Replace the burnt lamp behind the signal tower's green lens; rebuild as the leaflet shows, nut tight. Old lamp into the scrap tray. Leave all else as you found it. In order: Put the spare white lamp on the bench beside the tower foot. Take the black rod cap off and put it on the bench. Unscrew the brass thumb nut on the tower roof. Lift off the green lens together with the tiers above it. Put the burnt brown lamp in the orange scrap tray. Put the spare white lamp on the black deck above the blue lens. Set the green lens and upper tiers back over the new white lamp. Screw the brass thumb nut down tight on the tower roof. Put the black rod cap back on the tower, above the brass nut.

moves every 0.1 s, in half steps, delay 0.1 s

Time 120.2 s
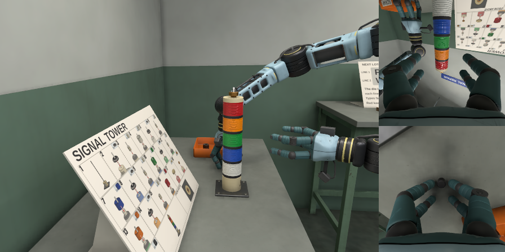C515 R531599480500600500413500549024t518480631i519520631m481521631r481480631e596507498 L559556420419500559441500419076t519546631i519454631m481454631r481546631e604548311

Rt500505500i500495500m500496500
Rt500505500i500495500m500495500
Rt500505500i500495500m500496500r500505500
Rt500505500i500495500m500496500r500505500
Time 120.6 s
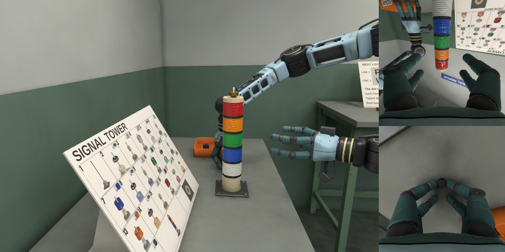C515 R531599480500600500413500549014t518485631i519515631m481516631r481485631e596507498 L559556420419500559441500419076t519546631i519454631m481454631r481546631e604548311

Rt501500500i500500499m500496500r500505500
Ri500500499m500496500
Rt500503499i500495499m500499500r500502499
Rt500508497i500490497m500494497r500507497
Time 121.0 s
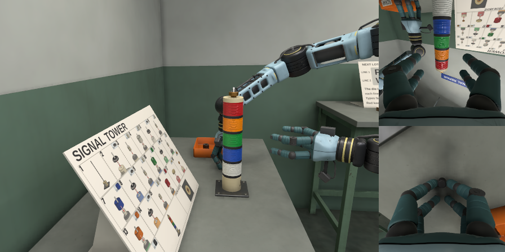C515 R531599480500600500413500549014t519485631i519515631m481512631r481489631e596507498 L559556420419500559441500419076t519546631i519454631m481454631r481546631e604548311

Rt499511496i500485495m500489495r500511495
Rt500511496i500484494m500488495r500512495
Ri500484493m500492496r500508496
hold
